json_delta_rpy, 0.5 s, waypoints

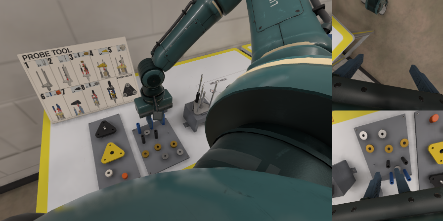R 352 -265 922, -1 0 -100, 34 94 -1, 32. L 278 361 983, 0 0 -100, -29 96 0, 110. Base. Head -45 49. Camera 85 -55 1367, 47 -47 -75, -70 -71 0

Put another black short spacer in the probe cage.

{"right": {"position": {"x": 4.1, "y": 0.3, "z": -69.1}, "rotation": {"roll": 0.1, "pitch": -0.2, "yaw": 0.0}}, "left": {"position": {"x": -0.1, "y": 0.1, "z": -0.1}}}
